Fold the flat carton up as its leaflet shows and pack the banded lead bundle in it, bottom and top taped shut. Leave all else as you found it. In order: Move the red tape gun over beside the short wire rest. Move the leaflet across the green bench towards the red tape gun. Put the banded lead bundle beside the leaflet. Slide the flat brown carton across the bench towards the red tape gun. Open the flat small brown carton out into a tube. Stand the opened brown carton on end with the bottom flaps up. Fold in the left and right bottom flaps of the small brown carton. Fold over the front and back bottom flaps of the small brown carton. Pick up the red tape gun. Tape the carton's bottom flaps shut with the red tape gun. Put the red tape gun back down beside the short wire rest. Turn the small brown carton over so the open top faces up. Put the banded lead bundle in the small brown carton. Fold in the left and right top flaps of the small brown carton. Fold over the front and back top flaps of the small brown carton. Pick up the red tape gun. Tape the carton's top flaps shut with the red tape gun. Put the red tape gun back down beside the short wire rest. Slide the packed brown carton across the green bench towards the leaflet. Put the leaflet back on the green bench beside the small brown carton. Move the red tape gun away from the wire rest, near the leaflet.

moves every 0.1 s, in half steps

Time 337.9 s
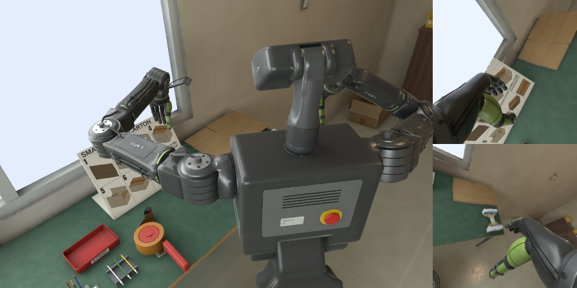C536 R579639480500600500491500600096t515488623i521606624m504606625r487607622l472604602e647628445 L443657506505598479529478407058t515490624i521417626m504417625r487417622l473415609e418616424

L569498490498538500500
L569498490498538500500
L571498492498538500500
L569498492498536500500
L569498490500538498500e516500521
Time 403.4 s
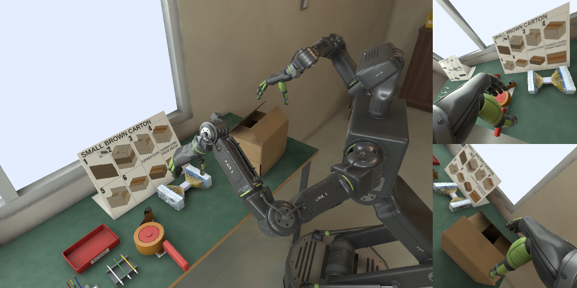C536 R551654539492600504408491539096t515488623i521606624m504606625r487607622l472604602e624619589 L466666442501599511599501483060t515494624i521419626m504419625r488419622l472417609e531661383

L451508428500438500500t500497500i500503500
L450508426500438500500t500489500i500507500m500504500
L450510426501438502500t500497500i500501500m500501500
L451516428501438502500t500488499i500504499m500503499
L451528428502438499500t500501500i500496500m500498500
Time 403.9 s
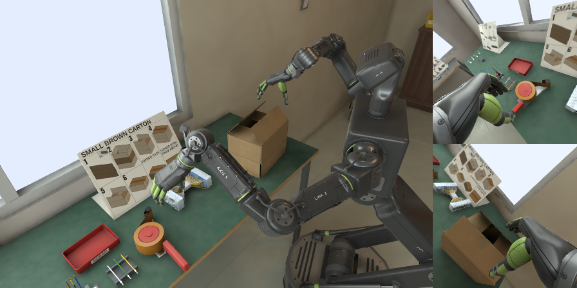C536 R551654539492600504408491539096t515488623i521606624m504606625r487607622l472604602e624619589 L452670421495599512591500541045t515483624i521424625m504422625r488419622l472417609e531660384

L454542435502444499500e493502514
L464566451501458502500e498514505
L477586471499472503500e504530498
L491600486498486501500e506540495
L499598498e511540490
